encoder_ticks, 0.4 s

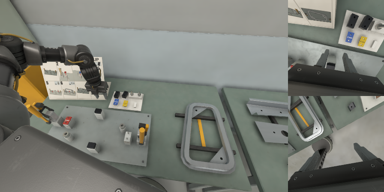R joints -6 128 10 130 -65 30 143, 344 -456 402, 0 0 -100, 0 -100 0, 110. L joints 92 60 -114 101 -66 -5 -35, 475 454 134, 5 2 -100, 26 -97 0, 44. Torso joints 829. Base. Head 22 50. Camera 122 29 720, 60 24 -77, 38 -93 0
1981,3508,2164,3531,1311,2384,3671,110,3094,2728,750,3193,1293,1986,1651,44,829,0,0,2048,2299,2616

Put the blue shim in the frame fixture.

1981,3508,2165,3533,1311,2385,3674,110,3054,2590,766,3017,1300,2055,1629,48,828,0,0,2048,2298,2616
